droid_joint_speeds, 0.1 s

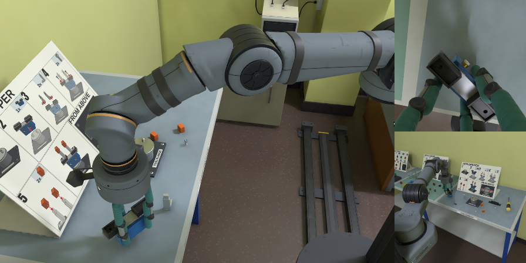R joints -30 6 77 41 -20 72 128, 665 292 59, 2 1 -100, 83 -56 1, 53. Torso joints 824. Base. Camera 436 707 733, 15 -73 -67, -98 -19 -1

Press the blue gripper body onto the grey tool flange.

[0.00, 0.00, -0.01, 0.01, 0.00, -0.01, 0.00, 0.70, 0.000, 0.000, 0.000, 0.00]
